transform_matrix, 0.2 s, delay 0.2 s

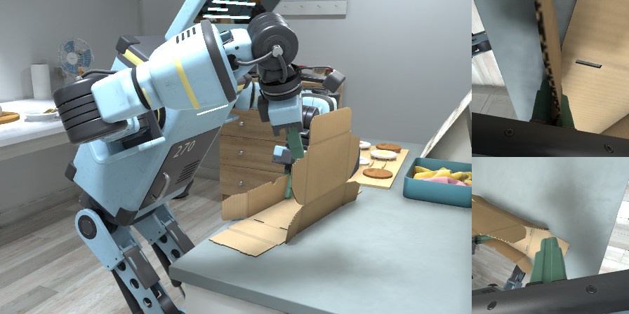R 529 -341 241, 9 42 -90, 32 -87 -37, 0. L 382 29 18, -7 -34 -94, 98 -22 0, 3. Base. Camera 780 -1100 447, -42 87 -27, 90 44 1
right matrix: 0.942 0.322 0.089 0.529 0.258 -0.870 0.421 -0.341 0.213 -0.373 -0.903 0.241; gripper: 0.000
left matrix: 0.204 0.976 -0.072 0.382 0.917 -0.216 -0.336 0.029 -0.344 0.003 -0.939 0.018; gripper: 0.003
base: 0.000 0.000 0.000

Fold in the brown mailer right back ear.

right matrix: 0.956 0.287 0.053 0.557 0.226 -0.843 0.489 -0.364 0.185 -0.455 -0.871 0.215
left matrix: 0.173 0.983 -0.060 0.386 0.923 -0.184 -0.339 0.016 -0.344 0.003 -0.939 0.018; gripper: 0.000
